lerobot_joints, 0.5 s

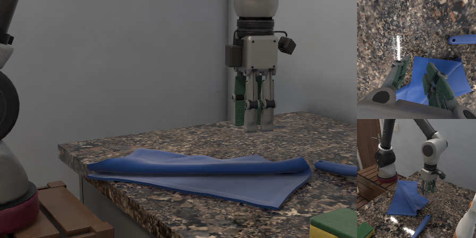R joints 93 15 115 0 50 -168, 168 -538 76, 0 1 -100, -97 25 0, 43. Camera -669 65 308, 86 -46 -22, -48 -88 -1
{"j1.pos": 93.1, "j2.pos": 15.3, "j3.pos": 115.3, "j4.pos": 0.1, "j5.pos": 49.7, "j6.pos": -168.4, "grip.pos": 38}

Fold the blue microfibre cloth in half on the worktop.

{"j1.pos": 91.9, "j2.pos": 19.0, "j3.pos": 119.2, "j4.pos": 0.2, "j5.pos": 41.8, "j6.pos": -168.4, "grip.pos": 38}
